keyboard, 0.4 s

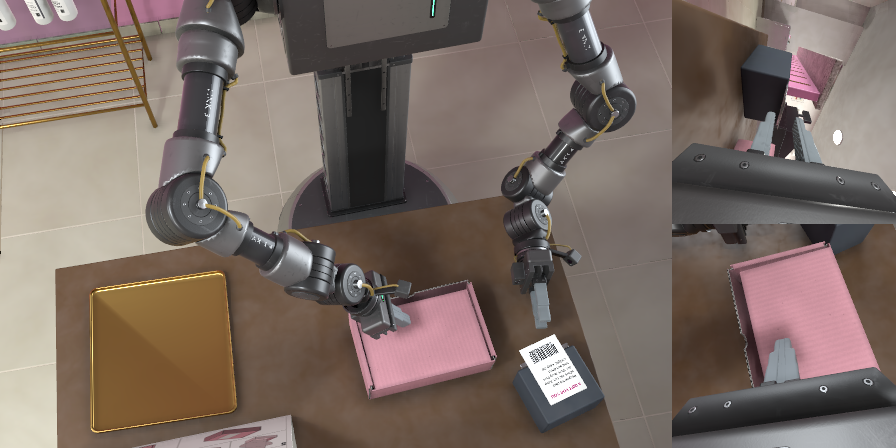R 67 1500 562, 56 83 0, 16 -11 -98, 0. L 332 1514 565, 3 0 -100, 0 -100 0, 26. Base. Camera 2391, -3 89 46, 100 4 0

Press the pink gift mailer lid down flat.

L> f1 s1
